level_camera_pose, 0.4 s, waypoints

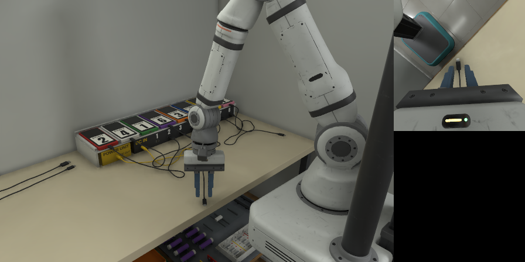R 21 565 784, 0 98 -18, -100 0 -2, 24. Base. Camera 600, 0 43 90, 100 0 0
R505641446500598482400500498024 B500500500

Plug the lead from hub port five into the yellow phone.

R505647446
